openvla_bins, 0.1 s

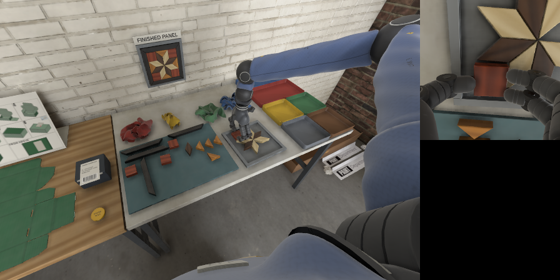R 152 -32 971, 1 67 74, 46 66 -60, 41, tips 0 -32 159, 15 31 160, -15 31 160. Camera 1538, 0 -67 -75

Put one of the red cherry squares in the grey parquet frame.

129 128 129 128 128 128 43 128 128 128 128 128 128 128 128 128
